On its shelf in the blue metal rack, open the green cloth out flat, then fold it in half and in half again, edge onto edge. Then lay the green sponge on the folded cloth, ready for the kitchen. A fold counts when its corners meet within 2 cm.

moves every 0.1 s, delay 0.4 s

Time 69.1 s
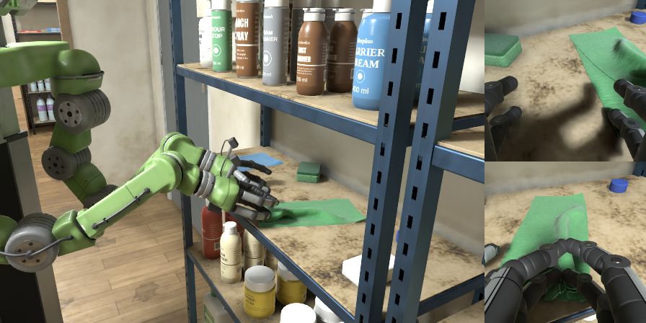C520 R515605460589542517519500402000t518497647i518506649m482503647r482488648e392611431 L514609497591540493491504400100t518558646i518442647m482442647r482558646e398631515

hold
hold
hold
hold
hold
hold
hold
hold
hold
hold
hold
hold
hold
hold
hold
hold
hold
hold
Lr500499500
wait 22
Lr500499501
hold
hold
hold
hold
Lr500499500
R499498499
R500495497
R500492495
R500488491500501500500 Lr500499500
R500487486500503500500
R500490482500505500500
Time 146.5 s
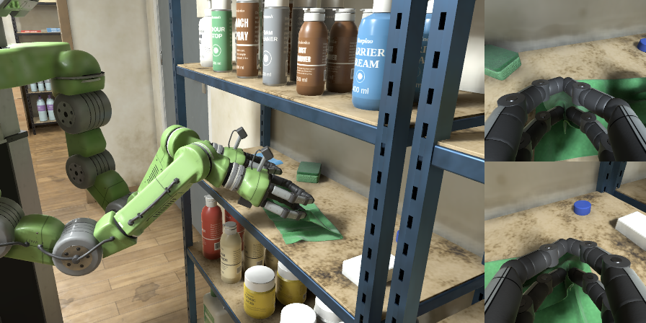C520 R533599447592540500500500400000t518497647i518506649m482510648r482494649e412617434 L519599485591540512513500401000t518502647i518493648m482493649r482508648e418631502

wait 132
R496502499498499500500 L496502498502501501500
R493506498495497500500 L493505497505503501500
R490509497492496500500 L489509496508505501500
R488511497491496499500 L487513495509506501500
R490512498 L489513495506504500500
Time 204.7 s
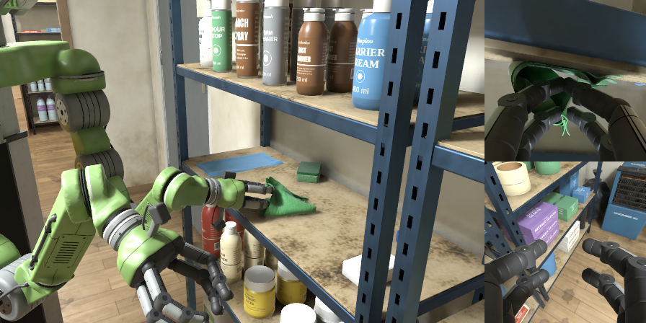C520 R488594359574547452446500416036t518474646i518526647m482526647r482473647e394622409 L514606477580530551443513581000t518503647i518494648m482492648r482508648e419633488

L499500499500506499500
hold
hold
hold
hold
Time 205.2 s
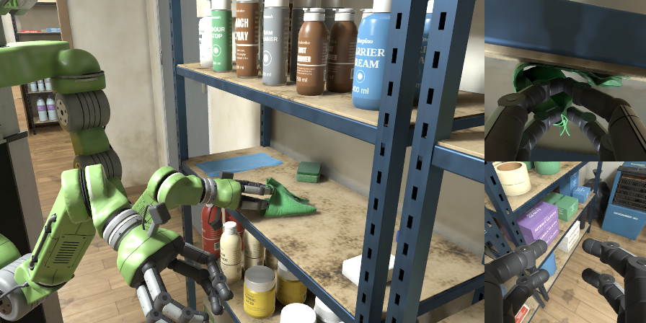C520 R488594359574547452446500416036t518474646i518526647m482526647r482473647e394622409 L514607475587528542454513588000t518503647i518494648m482492648r482508648e416636492

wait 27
L498499503500500501500
L497499506500499502500t500478485i500535476m500536476r500464476
L496499509500499503500t500496494i500513490m500515490r500485490
L496499510500498504500t500515500i500490498m500492498r500508498
L496500509500498504500t500518501i500484500m500486499r500514499
L497499507500499503500t500515501m500484500r500516500
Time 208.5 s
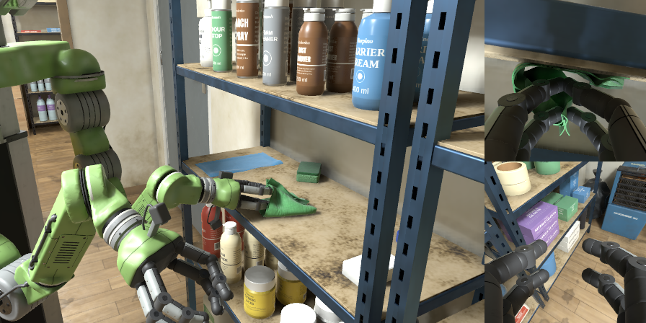C520 R488594359574547452446500416036t518474646i518526647m482526647r482473647e394622409 L514607476586529541454513588000t518503647i518494648m482492648r482508648e416636492

L498499504i500490501m500489500r500511500
Lm500496500r500504500
L499500501t500501500
Li500499500r500499500
Lm500501500
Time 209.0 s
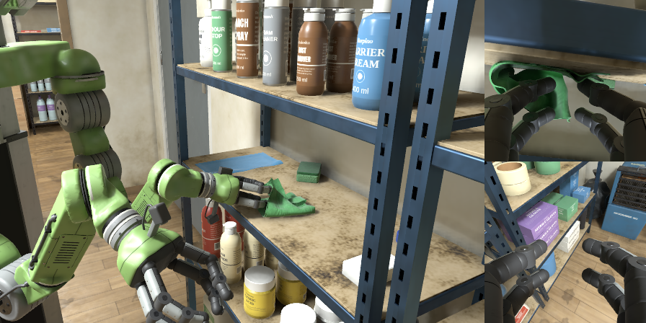C520 R488594359574547452446500416036t518474646i518526647m482526647r482473647e394622409 L512607480584534543451510587026t518521646i518480647m482478646r482522646e417635493

Lr500499500
hold
L496499500500500501500
L493499500501501501500
L488498500503502501500
L484498500504503502500
L482497499504503502500
L481497499505504503500
L480496499510507507500
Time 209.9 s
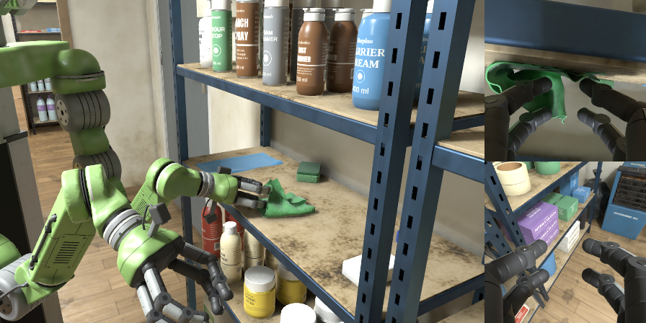C520 R488594359574547452446500416036t518474646i518526647m482526647r482473647e394622409 L510607480584534543452508587028t518522646i518478647m482478646r482522646e415636493

L480494498517511512500
L479491497524516516500
L480489497529519519500
L485489499532520520500
L491490501534521518500
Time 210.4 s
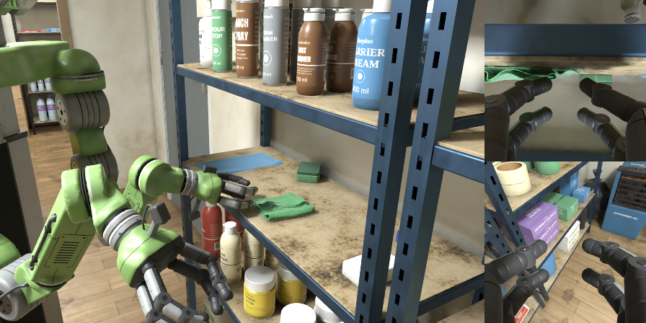C520 R488594359574547452446500416036t518474646i518526647m482526647r482473647e394622409 L501605479585536539462492592028t518522646i518478647m482478646r482522646e410637495

L496492502535521517500
L499493503535521516500e506494498
L501492502535522515500e506495497
L501492501535523514500
L501491501535522514500
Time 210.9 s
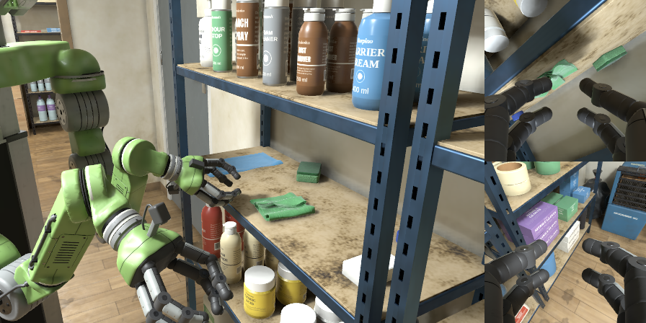C520 R488594359574547452446500416036t518474646i518526647m482526647r482473647e394622409 L493600478584545531506436576028t518522646i518478647m482478646r482522646e411633493

R499499501 L502492500535522513500
L504492498535523513500
L505493497535524513500
L507494497535523512500
L509496497536523512500
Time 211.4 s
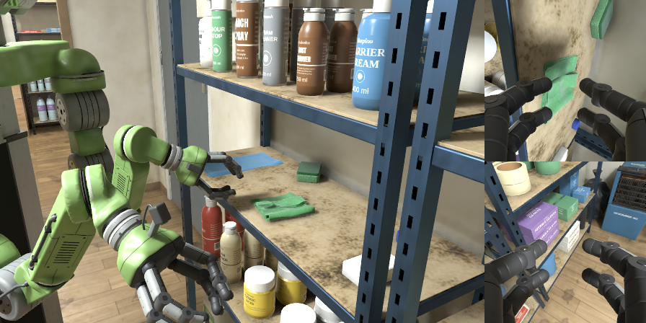C520 R488594359574547452446500416036t518474646i518526647m482526647r482473647e394622409 L494596478583549528547413513028t518522646i518478647m482478646r482522646e413629492

L510497496535524511500
L510497495535524511500
L509498495535524511500
L508499495533522510500
L505500495525518508500
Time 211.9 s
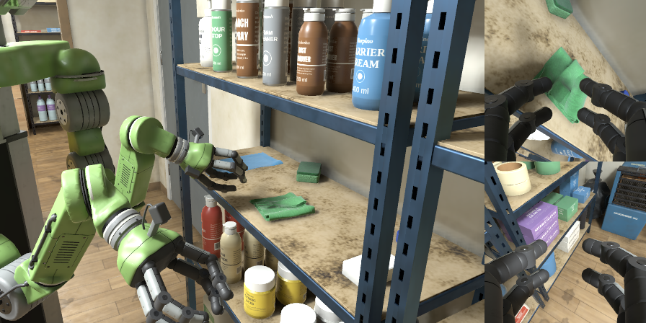C520 R488594359574547452446500416036t518474646i518526647m482526647r482473647e394622409 L498594476582551525555442440028t518522646i518478647m482478646r482522646e415624492

L503500496517512505500
L501499499509506502500
hold
hold
L504501503500497501500t500503500i500496500m500497500r500503500
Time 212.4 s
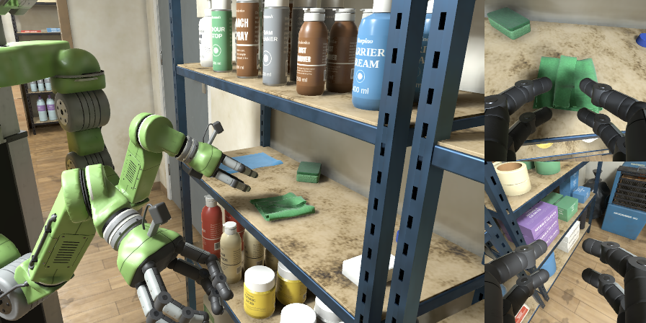C520 R488594359574547452446500416036t518474646i518526647m482526647r482473647e394622409 L502594473582553523530495405028t518522646i518478647m482478646r482522646e417620492

L511504505501494502500t500509500i500491500m500491500r500509500
L519507507501490503500t500514500i500486500m500486500r500514500
L524509509502486504500t500513500i500487500m500487500r500513500
L526510510502486505500r500509500
L523511509502487504500
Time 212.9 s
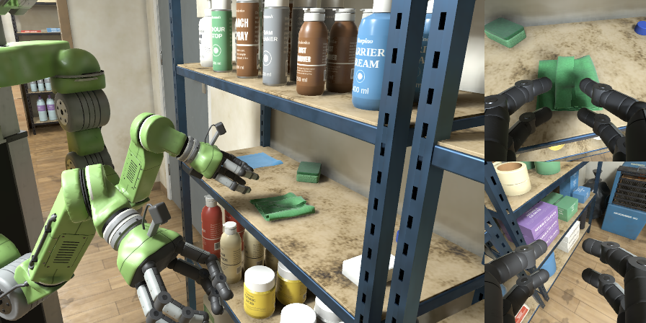C520 R488594359574547452446500416036t518474646i518526647m482526647r482473647e394622409 L504594473581554525529501404031t518524646i518477647m482477646r482523646e418619491

L515511506501491502500
L506512504500496501500
L501512502
L499513501
L499510501
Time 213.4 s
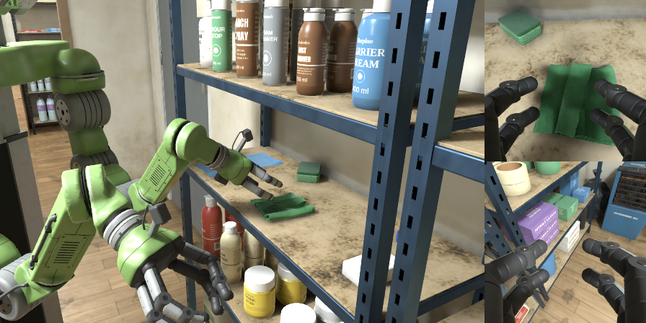C520 R488594359574547452446500416036t518474646i518526647m482526647r482473647e394622409 L516600478568558545550508414059t518538646i518463647m482463646r482537646e428614487

L499506500500500500500
L499503500
hold
hold
hold
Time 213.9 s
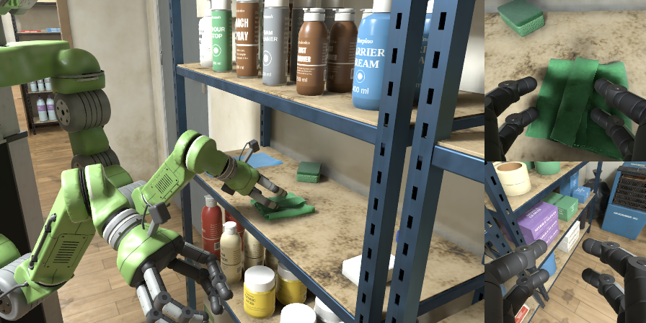C520 R488594359574547452446500416036t518474646i518526647m482526647r482473647e394622409 L517606479567558546552508415060t518538646i518462647m482463646r482538646e427616488

L499500503
L498500506
L497499508501500499500
L496498510501500498500
L496498511502500497500
L496499511502500497500
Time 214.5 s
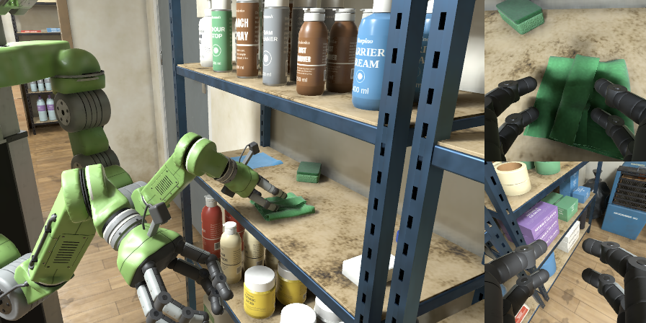C520 R488594359574547452446500416036t518474646i518526647m482526647r482473647e394622409 L517607479567559546552508415060t518538646i518462647m482463646r482538646e427617489

L497498509502500497500
L498498506501500497500
L499499504
hold
hold
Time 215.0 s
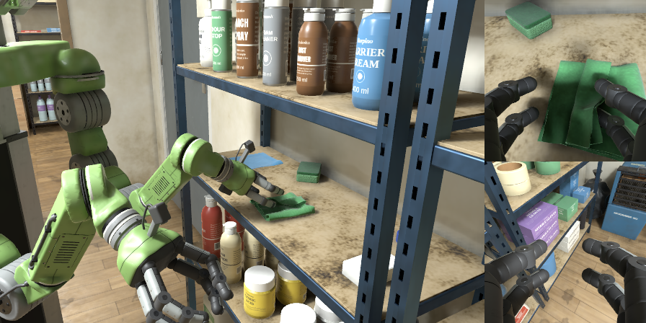C520 R488594359574547452446500416036t518474646i518526647m482526647r482473647e394622409 L515606484569554547552508415060t518538646i518462647m482463646r482538646e424620492

L499499500
hold
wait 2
L499499500
hold
hold
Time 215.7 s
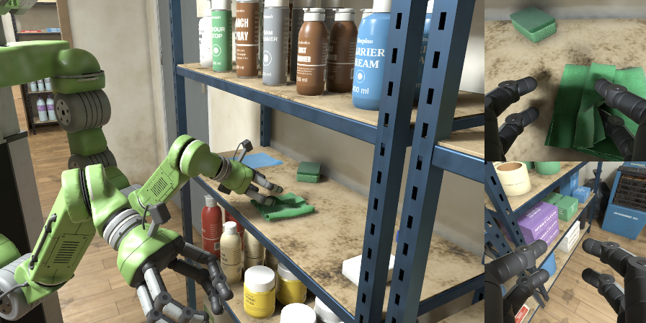C520 R488594359574547452446500416036t518474646i518526647m482526647r482473647e394622409 L515606485570553548552508415060t518538646i518462647m482463646r482538646e423621492

hold
L501499502501501499500
L503499503501502498500
L506499505502504497500
L508498507502506496500
L508497508502507495500
L508498509502507495500
L508498509502507495500
L507497509502508496500
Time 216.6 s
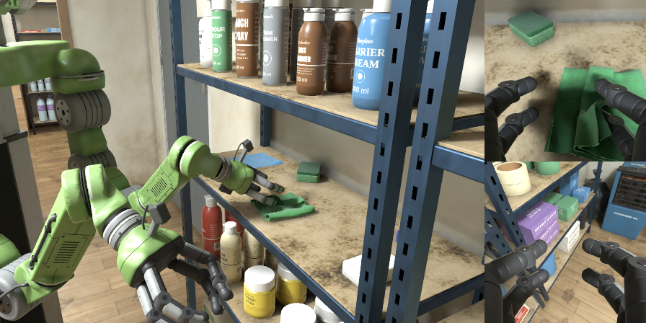C520 R488594359574547452446500416036t518474646i518526647m482526647r482473647e394622409 L517606486574549546548508413060t518538646i518462647m482463646r482538646e422623494

L506498511502508496500
L505497512501508496500
L504498512501507497500
L503498513501506498500
L501500513500504498500
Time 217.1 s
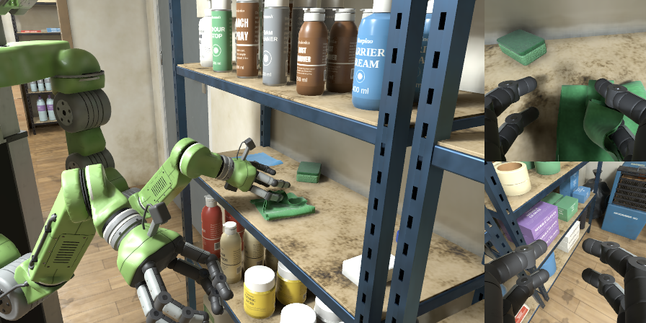C520 R488594359574547453446500416036t518474646i518526647m482526647r482473647e394622409 L522604491583542537537508407060t518538646i518462647m482463646r482538646e419627500

L499500512500503499500
L499501509
L499500506
L499500503
hold
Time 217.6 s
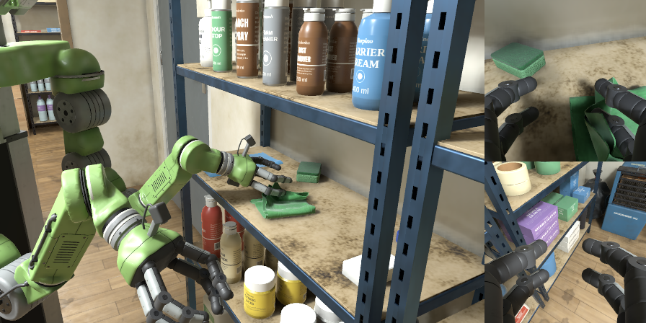C520 R488594359574547452446500416036t518474646i518526647m482526647r482473647e394622409 L524604497588538528527508404060t518538646i518462647m482463646r482538646e415630505

hold
hold
hold
hold
L504496502500497500500
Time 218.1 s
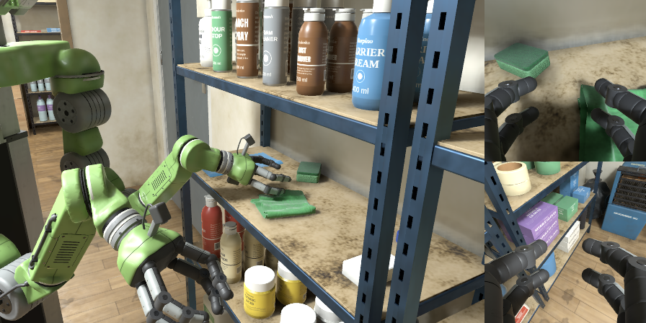C520 R488594359574547452446500416036t518474646i518526647m482526647r482473647e394622409 L524604499589538527526508404060t518538646i518462647m482463646r482538646e415630506

L510493503499494501500
L517492503499490504500
L522494503498486506500
L525496503497485506500
L525500504496485506500
L521504505495486508500
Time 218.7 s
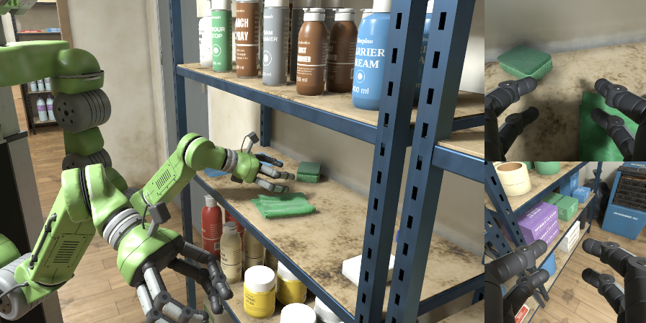C520 R488594359574547452446500416036t518474646i518526647m482526647r482473647e394622409 L529602500585540534534508406060t518538646i518462647m482463646r482538646e422627503

L517507504495488509500
L510509502495492508500
L503510501495495506500
L497507501496497504500
L493503500498499502500
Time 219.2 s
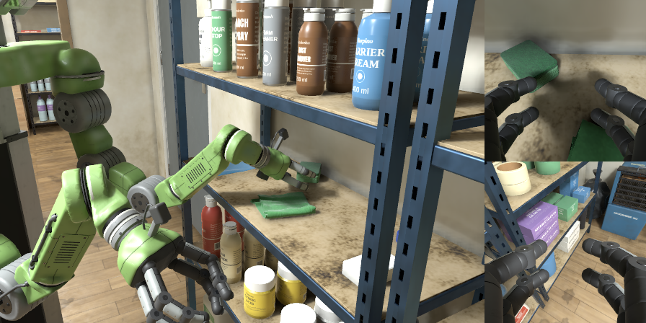C520 R488594359574547452446500416036t518474646i518526647m482526647r482473647e394622409 L541604502567554551557508418060t518538646i518462647m482463646r482538646e440613496

L491501499499500501500
L490500499
L492499500
L494500500
hold
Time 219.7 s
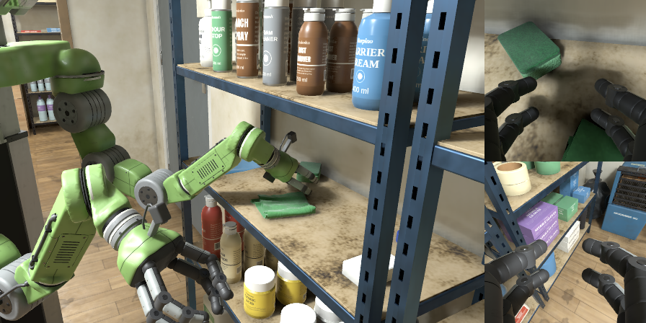C520 R488594359574547452446500416036t518474646i518526647m482526647r482473647e394622409 L539608502560561552560508421060t518538646i518462647m482463646r482538646e442611495

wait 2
L498500501
L497500500
L496500500
L495500500
L494500501
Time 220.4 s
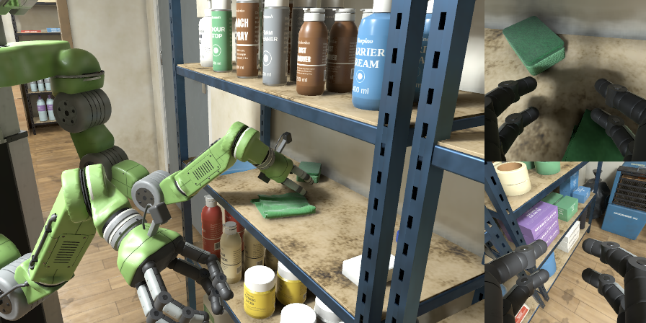C520 R488594359574547452446500416036t518474646i518526647m482526647r482473647e394622409 L537608502560561552560508421060t518538646i518462647m482463646r482538646e440612495

L493499501
L494499501
L495500500
L497500500
hold
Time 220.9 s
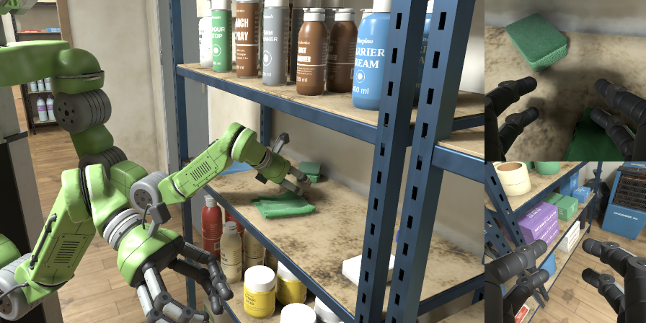C520 R488594359574547452446500416036t518474646i518526647m482526647r482473647e394622409 L535608502560561552560508421060t518538646i518462647m482463646r482538646e439613496

L499499501
hold
Lt500497500i500503500m500503500r500497500
L499496500501500499500t500495500i500505500m500505500r500495500
L498492499503500497500
L496487498504502494500i500504500m500504500r500496500
L493485496505505493500t500489498i500516497m500516497r500484497
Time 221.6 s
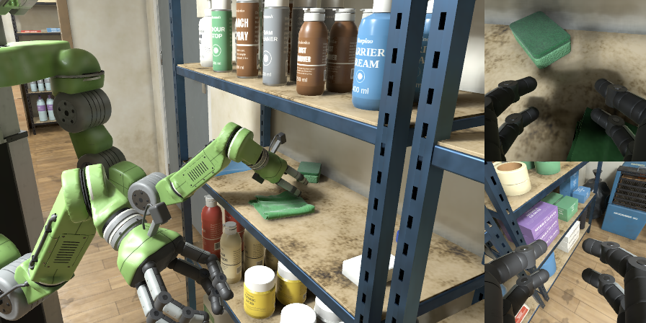C520 R488594359574547452446500416036t518474646i518526647m482526647r482473647e394622409 L533608502560561552560508421059t518538646i518463647m482463646r482538646e438613496

L488487494504510494500t500497500i500504500m500504500r500496500
L484491491503515495500t500501501i500498501m500498501r500502501
L482493490503517495500t500505501i500493501
Re501499500 L481494489502518495500e476520510
L481496488501518496500m500498500
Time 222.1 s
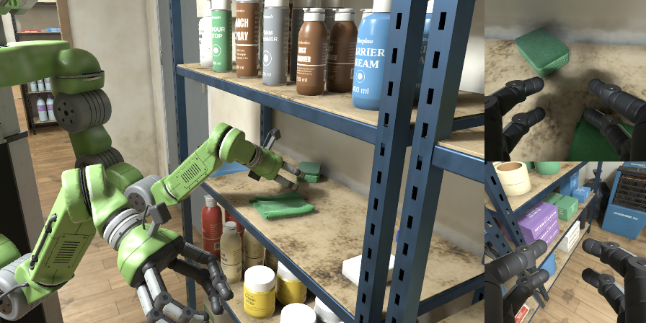C520 R488594359574547452446500416036t518474646i518526647m482526647r482473647e394622409 L531602500569552550554508416036t518527646i518475645m482475645r482525645e433617496

L480498487500518497500
L479500485498518498500
L477503483496518500500
L477504483496518501500
L479504484496517502500
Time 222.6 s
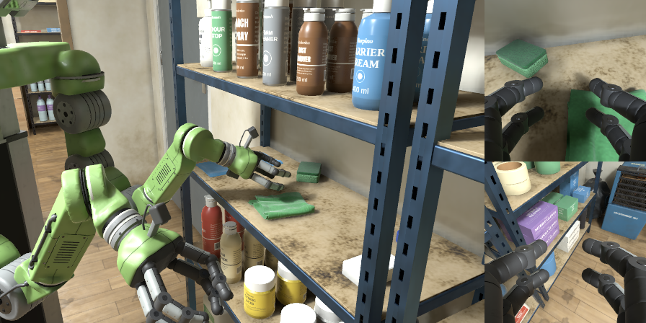C520 R488594359574547452446500416036t518474646i518526647m482526647r482473647e394622409 L521599493586545526525507403048t518532647i518468646m482468647r482532647e420626502

L484503487497514502500
L489502491498509501500
L494501496499505501500
hold
hold
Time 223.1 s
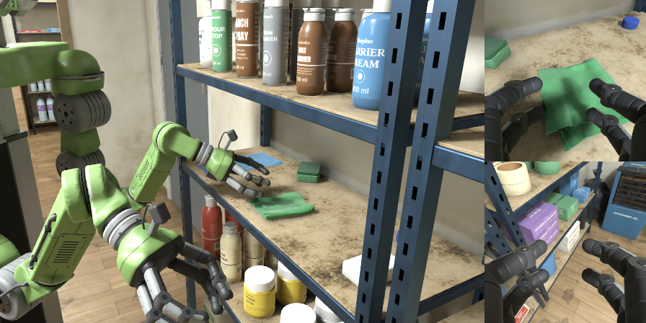C520 R488594359574547452446500416036t518474646i518526647m482526647r482473647e394622409 L511601483588547495494501400048t518532647i518468646m482468647r482532647e410630508

hold
L499503501500502499500
L499506502501504499500
L500509502501504500500
L500511502501504500500
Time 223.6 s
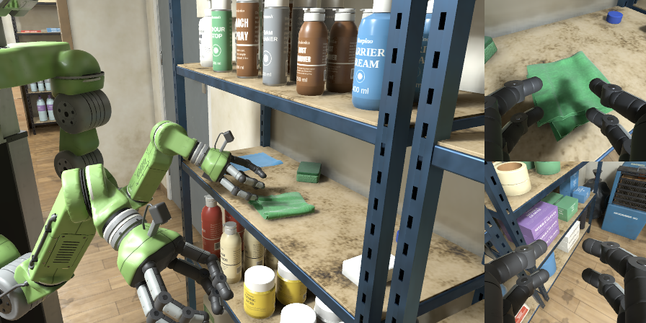C520 R488594359574547452446500416036t518474646i518526647m482526647r482473647e394622409 L509602482588547491490500401048t518532647i518468646m482468647r482532647e409631509

L499511501
L499509500
L499507500
L499504500
L499502500
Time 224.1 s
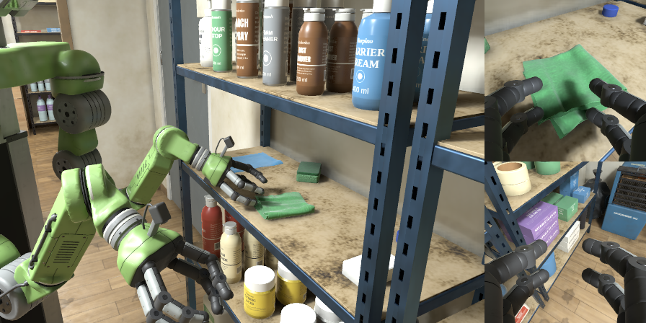C520 R488594359574547452446500416036t518474646i518526647m482526647r482473647e394622409 L509607483587547486483502401048t518532647i518468646m482468647r482532647e405633511

hold
hold
L499501499500497501500t500499500i500501500m500501500r500498500
L498501497501493500500t500492498i500511498m500512497r500488497
L497501497501491500500t500482495i500525493m500526492r500474492
L497501499500491500500t500473491i500537485m500538485r500462484
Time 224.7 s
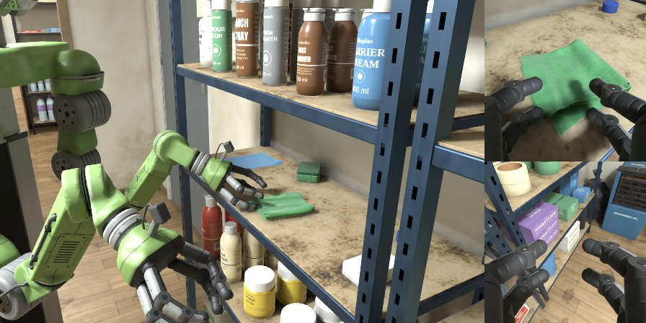C520 R488594359574547452446500416036t518474646i518526647m482526647r482473647e394622409 L509609482587547486483502401048t518532647i518468646m482468647r482532647e404634512

L497500500500491500500t500504502i500494502m500493502r500507502
L497499500500492500500m500479507r500520507
L498499500500495500500m500475507r500524507
Lm500482503r500517503
Lm500497500r500512501
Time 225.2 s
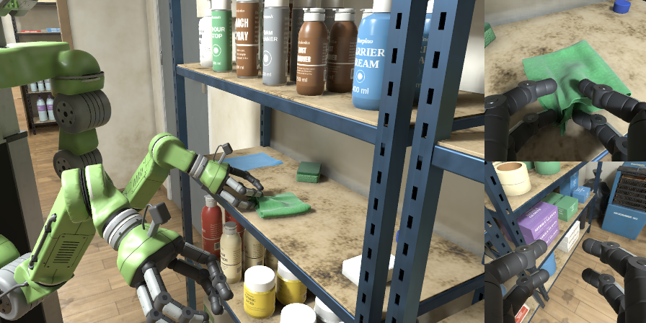C520 R488594359574547452446500416036t518474646i518526647m482526647r482473647e394622409 L509609482588547498496502400000t518511641i518496638m482491640r482509640e405633509

Lm500503499
Lm500506499r500506501
Lr500504501
Lr500502501
R500499502t500497500i500503500m500503500r500498500 Lr500501501
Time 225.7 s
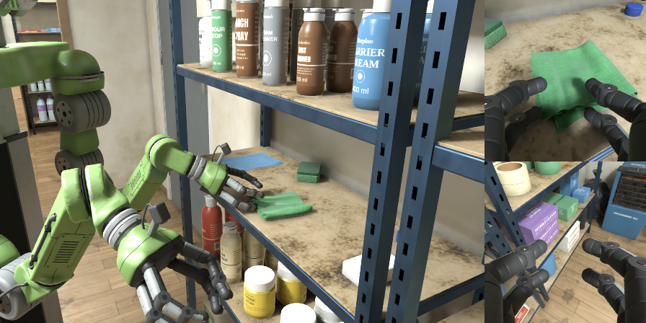C520 R488594359574547452446500416036t518474646i518526647m482526647r482473647e394622409 L508609482588547503502502400040t518528647i518473646m482466647r482532647e405633508

R503499508500498500500t500491500i500509500m500508500r500492500 Lr500500501
R508499516500496500500t500486500i500514500m500513500r500487500
R516500529500493499500t500483500i500517500m500517500r500483500 Lr500499500
R523500542499490499500t500483500i500518500m500519500r500481500 Lr500499500
R526500549499488499500t500482500i500519500m500519500r500481500 Lr500498500
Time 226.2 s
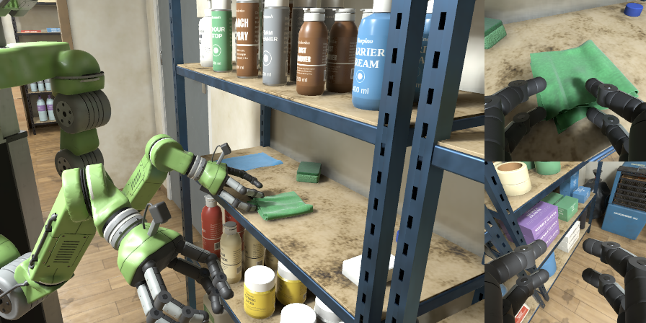C520 R489594360575547453447500415042t518471647i518529647m482529647r482471647e394622409 L508609482588547503502502400040t518528647i518472646m482471647r482532647e405633508

R527500552500488499500t500487500i500514500m500514500r500486500 Lr500497500
R526500553500487499500
R524500553500487499500 Lr500496499
R522503555500487499500 Lr500496499
R520503555500488498500 Lr500495499
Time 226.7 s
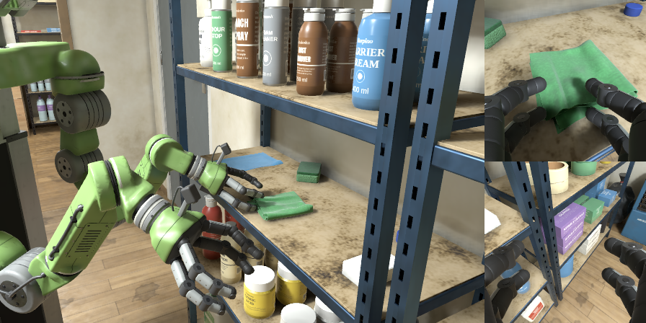C520 R501594382582546467463500407093t518445647i518554647m482554647r482446647e398621415 L508609482588547503502502400040t518528647i518472646m482471647r482532647e405633508

R519504555500488498500
R519504555500488498500 Lr500496499
R518504554499488498500 Lr500496499
R517504552498489498500
R516505548498491499500 Lr500497500
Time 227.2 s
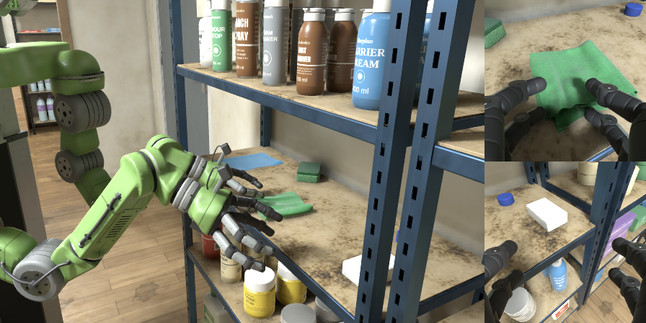C520 R513596412589544486484500401099t518442647i518557647m482557647r482443647e402621422 L508609482588547503502502400040t518528647i518472646m482471647r482529647e405633508

R515505544497493499500 L499501500501500500500
R514506541497493498500 L499500500504500500500
R512507538497494499500 L499499499507500500500
R508508528497496499500 L499499498509500500500r500499500
R505509518498497499500 L500499498508500501500
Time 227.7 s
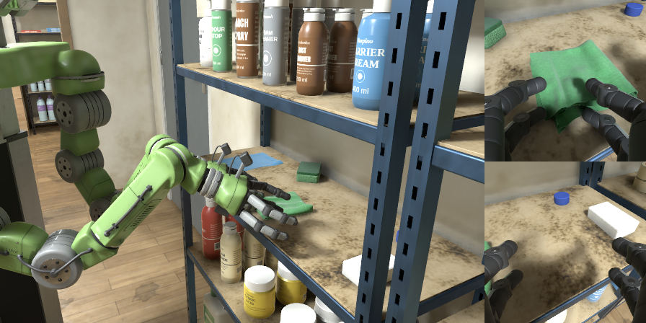C520 R523598439591542500501496400099t518442647i518557647m482557647r482443647e406619430 L508609482588547503503502400040t518528647i518472646m482471647r482527646e405633508

R502510508 L499500500502500501500
R500510502 L499502501495500500500
R499510500 L499502502492500499500r500500501
R499509499 L499502502493500500500r500501501
R499508499 L499502501496500500500r500502501
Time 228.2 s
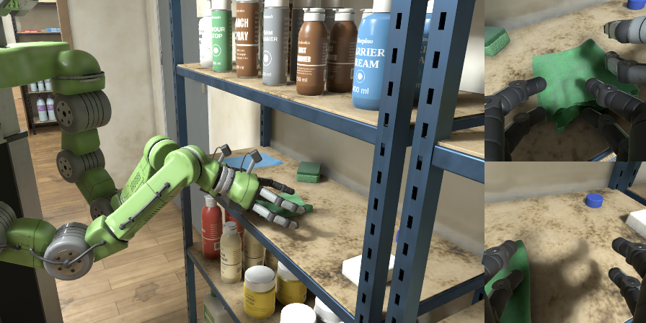C520 R528603453591541504508492401099t518442647i518557647m482557647r482443647e408619435 L508608481588547508503512401040t518528647i518472646m482471647r482527646e406632507

R499505499 L500501500r500502500
Lr500503500
Rr500499499
hold
Lr500504501
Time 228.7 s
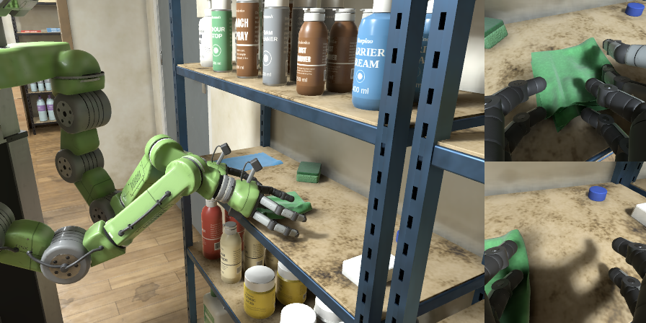C520 R528607453591540505508492401099t518442647i518557647m482557647r482443647e406621434 L508609482588547504503502400040t518528647i518472646m482471647r482526647e405633508

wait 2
R498502498 L499501498t500497500i500502500m500503500r500500501
R497502496 L499501496500498500500t500496499i500504499m500505499r500496499
R496502495 L499501496500497500500t500489497i500515496m500515496r500485496
R496502494 L499501498501497500500t500482494i500525491m500525491r500475491
R496502495 L499500500501497500500t500502501i500498501m500498501r500503501
R496502496 L499499500500498500500r500512504
R497502497 Lr500516505
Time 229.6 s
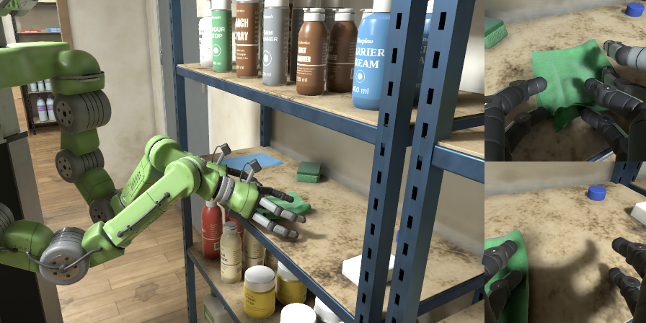C520 R527607452591540505508493401099t518442647i518557647m482557647r482441646e405622433 L508609481588547505505502400034t518525646i518475646m482474646r482524646e405633507

Rr500502501 Lr500509503
Lr500506502
Lr500506501
Rr500503501 Lr500506501
hold
